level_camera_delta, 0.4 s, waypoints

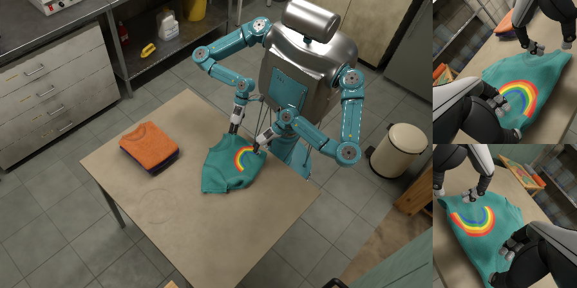R 130 1304 1008, 2 100 5, -44 5 -90, 33, tips 15 23 124, 21 71 125, 4 71 125. L 245 1309 898, 5 100 3, 88 -6 46, 33, tips 15 -22 124, 21 -70 125, 4 -70 125. Base. Camera 1381, 2 82 57, 100 -2 0

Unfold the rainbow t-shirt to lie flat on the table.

R480450516502491499490t500505499i500497499m500498500 L510450487500510498489t500494499i500504500m500502500 B500500500
